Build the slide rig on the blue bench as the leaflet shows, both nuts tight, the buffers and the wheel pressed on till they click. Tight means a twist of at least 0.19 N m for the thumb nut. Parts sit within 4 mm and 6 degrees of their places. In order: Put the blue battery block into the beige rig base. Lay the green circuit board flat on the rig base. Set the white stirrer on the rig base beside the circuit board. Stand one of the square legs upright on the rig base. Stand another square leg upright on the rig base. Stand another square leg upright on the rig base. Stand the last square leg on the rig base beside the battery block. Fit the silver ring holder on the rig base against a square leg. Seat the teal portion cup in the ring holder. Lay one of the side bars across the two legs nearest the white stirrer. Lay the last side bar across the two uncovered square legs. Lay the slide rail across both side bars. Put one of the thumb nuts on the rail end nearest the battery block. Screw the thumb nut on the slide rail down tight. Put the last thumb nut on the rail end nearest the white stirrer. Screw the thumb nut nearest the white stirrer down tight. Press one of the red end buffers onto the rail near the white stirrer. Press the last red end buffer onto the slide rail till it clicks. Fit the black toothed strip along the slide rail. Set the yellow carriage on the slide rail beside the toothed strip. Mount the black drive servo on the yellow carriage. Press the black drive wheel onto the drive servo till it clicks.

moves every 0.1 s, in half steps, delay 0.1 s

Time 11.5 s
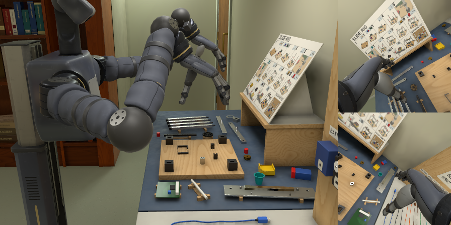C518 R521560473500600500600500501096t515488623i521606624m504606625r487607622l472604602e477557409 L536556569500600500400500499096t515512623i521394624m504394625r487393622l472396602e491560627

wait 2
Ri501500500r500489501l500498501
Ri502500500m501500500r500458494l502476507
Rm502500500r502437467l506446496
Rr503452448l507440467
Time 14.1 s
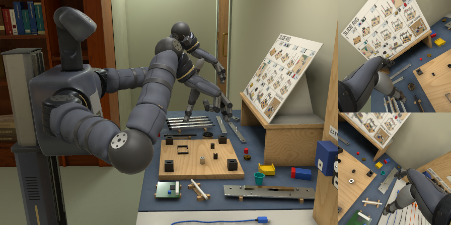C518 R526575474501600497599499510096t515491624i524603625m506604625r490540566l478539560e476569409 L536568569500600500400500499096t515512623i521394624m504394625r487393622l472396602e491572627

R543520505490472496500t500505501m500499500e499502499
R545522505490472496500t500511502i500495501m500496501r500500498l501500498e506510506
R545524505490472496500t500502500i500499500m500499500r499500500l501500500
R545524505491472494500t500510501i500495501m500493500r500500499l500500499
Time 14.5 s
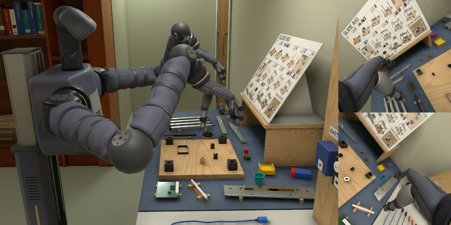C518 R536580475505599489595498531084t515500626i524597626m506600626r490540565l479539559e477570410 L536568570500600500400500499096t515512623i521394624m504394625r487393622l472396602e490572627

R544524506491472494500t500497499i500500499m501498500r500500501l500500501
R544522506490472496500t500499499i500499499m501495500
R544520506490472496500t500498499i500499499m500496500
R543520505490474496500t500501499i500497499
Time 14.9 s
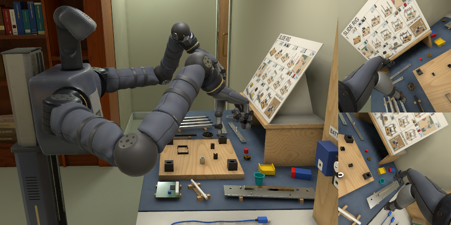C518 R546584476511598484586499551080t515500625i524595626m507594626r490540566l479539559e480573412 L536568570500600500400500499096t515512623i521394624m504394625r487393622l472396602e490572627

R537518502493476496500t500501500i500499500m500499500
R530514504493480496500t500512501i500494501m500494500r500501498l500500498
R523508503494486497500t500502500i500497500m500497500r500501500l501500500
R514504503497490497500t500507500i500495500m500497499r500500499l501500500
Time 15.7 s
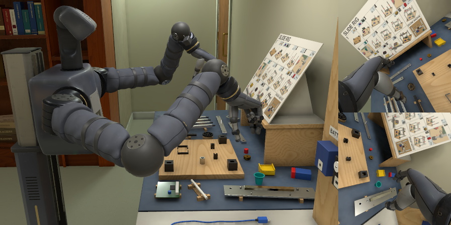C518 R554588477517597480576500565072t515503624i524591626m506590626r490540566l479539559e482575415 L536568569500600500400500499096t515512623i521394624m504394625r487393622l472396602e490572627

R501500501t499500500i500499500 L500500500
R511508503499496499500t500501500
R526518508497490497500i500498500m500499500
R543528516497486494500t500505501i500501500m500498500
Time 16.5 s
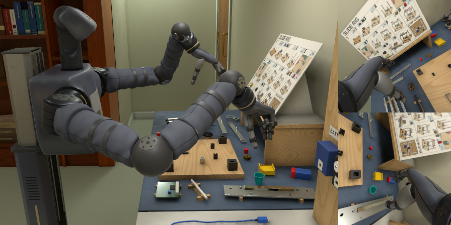C518 R570597482526594480562499578062t515511624i523588626m506587625r490540565l478539559e488579423 L536568569500600500400500499096t515512623i521394624m504394625r487393622l472396602e490572627

R557534522496480490500t500507500i500496500m500494500r500500499l501500499e522508532
R557536522496478490500t500495500i500498499m500500501r500500502l500500501
R558536520496478490500t500497500i500499500m500499500l500500501
R558540520494480492500i500499500m500501500r500500501
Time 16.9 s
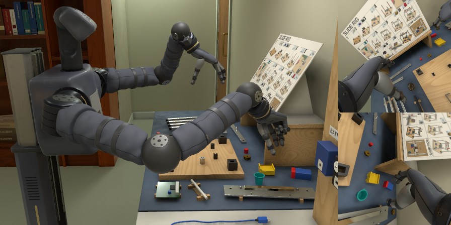C518 R583605487535592481549499587059t515510624i523585625m506584626r490540566l479539559e493581431 L536568569500600500400500499096t515512623i521394624m504394625r487393622l472396602e491572627

R557538522494480492500t500499500m500499500
R551532519496482493500
R544526515496484493500i500501500
R533518509497488494500t500501500i500499500
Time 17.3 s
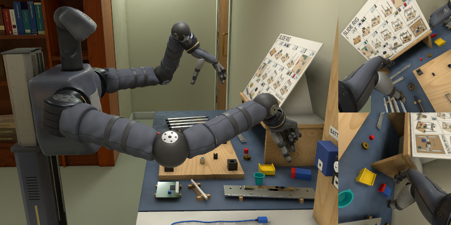C518 R595613491542589483536500593059t515510625i523584626m506584626r490540566l479539560e498583443 L536568570500600500400500499096t515512623i521394624m504394625r487393622l472396602e491572627

R520512505499492496500
R509506503
hold
hold
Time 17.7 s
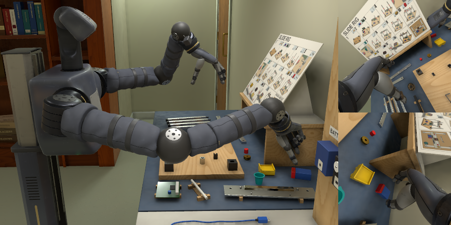C518 R597614492544588484533500594058t515510625i523584626m506584626r490540566l479539560e499583446 L536568569500600500400500499096t515512623i521394624m504394625r487393622l472396602e491572627

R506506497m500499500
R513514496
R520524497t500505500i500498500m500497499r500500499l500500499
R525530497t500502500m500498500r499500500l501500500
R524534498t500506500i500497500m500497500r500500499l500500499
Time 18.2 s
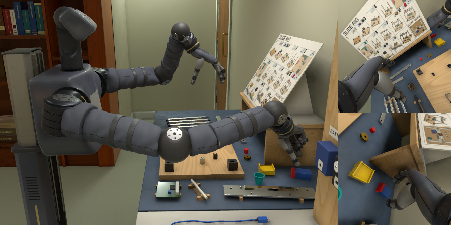C518 R601618491544588484533500594054t515513625i523582626m506581625r490540566l479539559e501583451 L536568569500600500400500499096t515512623i521394624m504394625r487393622l472396602e491572627

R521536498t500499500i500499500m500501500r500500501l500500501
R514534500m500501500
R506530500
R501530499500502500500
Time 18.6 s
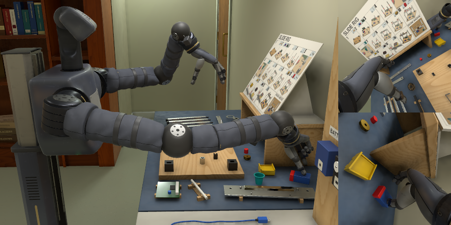C518 R605624492545588484533500594054t513512624i523581626m506581625r490540567l479539560e502584457 L536568570500600500400500499096t515512623i521394624m504394625r487393622l472396602e491572627

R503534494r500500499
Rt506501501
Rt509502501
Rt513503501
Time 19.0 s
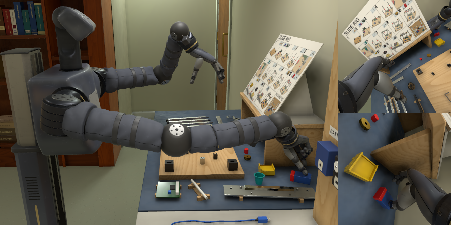C518 R605625492545588483534501594056t506510623i523581626m506581625r490540566l479539560e502584458 L535568570500600500400500499096t515512623i521394624m504394625r487393622l472396602e490572627

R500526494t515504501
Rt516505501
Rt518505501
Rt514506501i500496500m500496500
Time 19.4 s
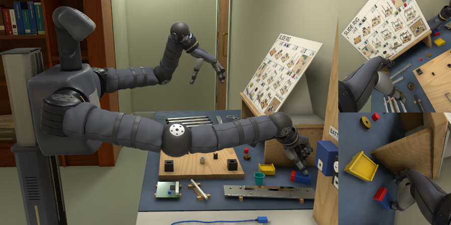C518 R605625492546587482534502594056t507510623i523581626m506581625r490540566l479539560e502584457 L535568570500600500400500499096t515512623i521394624m504394625r487393622l472396602e491572627

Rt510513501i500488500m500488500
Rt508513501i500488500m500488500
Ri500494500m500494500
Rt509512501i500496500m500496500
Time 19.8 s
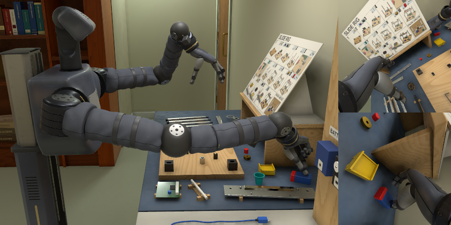C518 R604625491545587482534502594041t506513624i523569626m506570626r490540566l479539560e502584457 L535568569500600500400500499096t515512623i521394624m504394625r487393622l472396602e491572627

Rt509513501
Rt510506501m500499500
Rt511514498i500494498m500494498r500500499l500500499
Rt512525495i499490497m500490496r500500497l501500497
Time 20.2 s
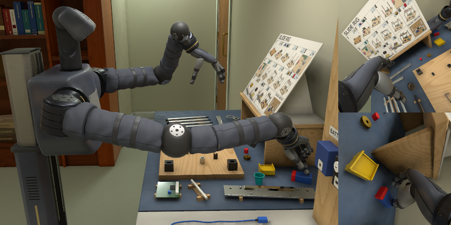C518 R605626491545587482534501594034t503517624i523565625m506566625r490540566l479539560e502584457 L535568570500600500400500499096t515512623i521394624m504394625r487393622l472396602e491572627

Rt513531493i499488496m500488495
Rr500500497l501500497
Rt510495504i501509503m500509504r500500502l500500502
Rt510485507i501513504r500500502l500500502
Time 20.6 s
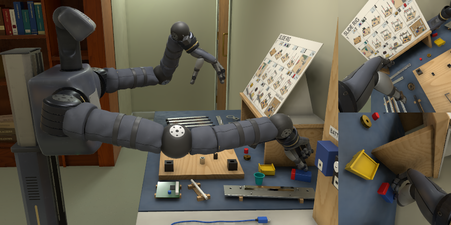C518 R605626491546587483534500594002t507541619i523558623m506558622r490540563l479539557e502585457 L535568570500600500400500499096t515512623i521394624m504394625r487393622l472396602e491572627

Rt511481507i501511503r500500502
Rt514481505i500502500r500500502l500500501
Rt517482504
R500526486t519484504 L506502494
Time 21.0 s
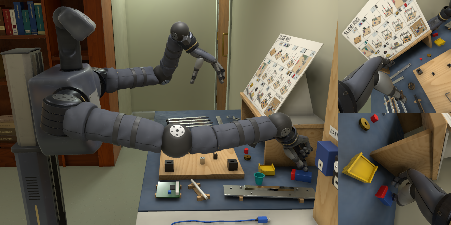C518 R605625493546587484533500594023t507529623i524567626m506567626r490540566l479539559e502585457 L535568570500600500400500499096t515512623i521394624m504394625r487393622l472396602e490572627

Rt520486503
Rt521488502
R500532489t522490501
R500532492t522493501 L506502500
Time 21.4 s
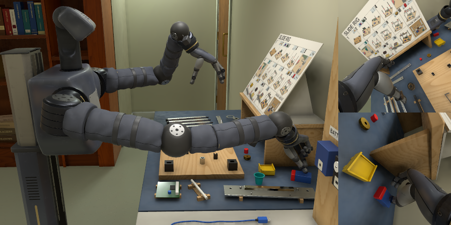C518 R605624492546587483533500594030t510522625i524567625m506567626r490540566l479539560e502584457 L535568569500600500400500499096t515512623i521394624m504394625r487393622l472396602e491572627

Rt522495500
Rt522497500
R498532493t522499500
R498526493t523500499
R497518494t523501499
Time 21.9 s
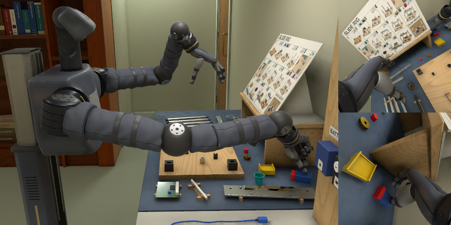C518 R605624492546587483533501594030t512522625i524567625m506567626r490540566l479539560e502584458 L535568570500600500400500499096t515512623i521394624m504394625r487393622l472396602e491572627

R497506497t522501499
R497500497t519495499i500506500m500507500
R497494492t513494499
R498492487t510492498i500507500m500507500
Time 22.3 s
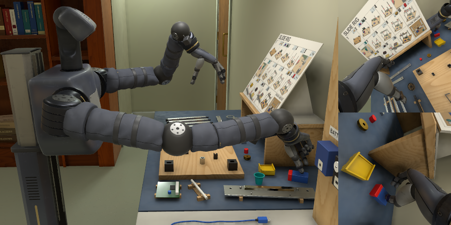C518 R605622491545588483533501594035t528520625i524570626m506571626r490540566l479539560e502583457 L536568569500600500400500499096t515512623i521394624m504394625r487393622l472396602e491572627

R498490484t504487499i500510500m500510500
R497488486t498491500i500507500m500506500
R498490490t487493501i500509500m500509500
R498494493t486498501
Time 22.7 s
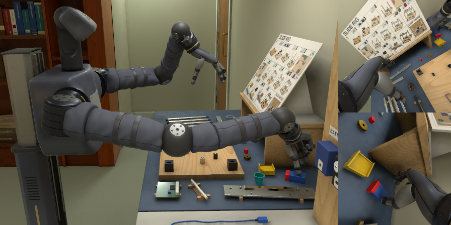C518 R604620489544588484534500594057t532508624i524580626m506580626r490540566l479539560e502582454 L536568569500600500400500499096t515512623i521394624m504394625r487393622l472396602e491572627

Rt486500501
Rt492501500
hold
hold
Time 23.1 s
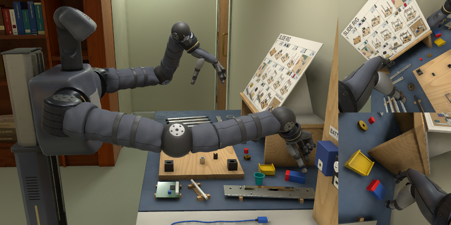C518 R604620488544588484534500594063t516508625i524585626m506586626r490540566l479539560e501582454 L536568569500600500400500499096t515512623i521394624m504394625r487393622l472396602e491572627

R496500499500502500500
R490502496500504500500e491504475
R483504492500506500500
R476508490500508500500
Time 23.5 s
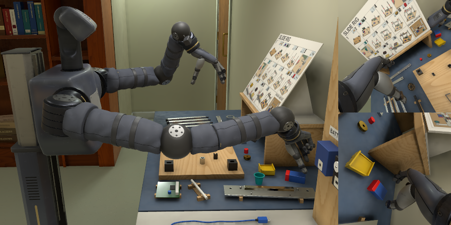C518 R603620487544588483536500593063t515508624i524585626m506586626r490540566l479539560e500583449 L536568570500600500400500499096t515512623i521394624m504394625r487393622l472396602e491572627

R476512490500508500500
R480514492500506500500
R489520497
R494526503
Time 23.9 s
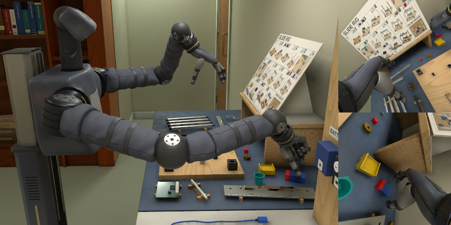C518 R598623485543588481541500591063t515508624i524585626m506586626r490540566l479539560e497587443 L536568569500600500400500499096t515512623i521394624m504394625r487393622l472396602e491572627

R497526503
R499522501
R503514500
R503506500
